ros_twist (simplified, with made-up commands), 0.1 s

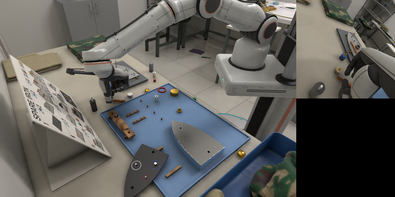R 699 227 19, 0 0 -100, -4 -100 0, 3, tips 24 49 154, 26 84 156, 9 62 105, -14 57 94, -31 56 85. Base. Camera 475 902 551, 7 -79 -61, -100 -8 -2

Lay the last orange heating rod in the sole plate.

twist: {linear: {x: -0.009, y: -0.001, z: -0.021}, angular: {x: 0.00, y: 0.00, z: 0.00}}
gripper: {position: 0.006}
thumb: {thumb_x: 0.000, thumb_y: 0.000, thumb_z: 0.000}
index: {index_x: 0.000, index_y: 0.000, index_z: 0.000}
middle: {middle_x: 0.000, middle_y: 0.000, middle_z: 0.000}
ring: {ring_x: 0.000, ring_y: 0.000, ring_z: 0.000}
little: {little_x: 0.000, little_y: 0.000, little_z: 0.000}
cmd_vel: {linear: {x: 0.000, y: 0.000}, angular: {z: 0.00}}
